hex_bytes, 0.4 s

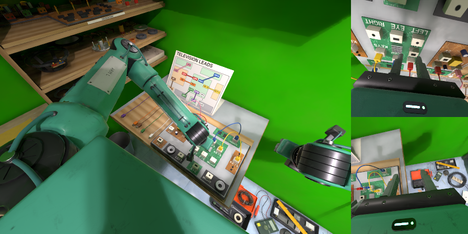R 396 455 222, 39 77 50, 79 0 -62, 55. L 130 618 353, 26 91 34, -79 0 62, 33. Base. Head 32 50. Camera 706, 0 77 64, 100 0 0

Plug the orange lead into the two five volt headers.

8007F97FE80080080080D937D697E17FFBE0805BED800800800800800
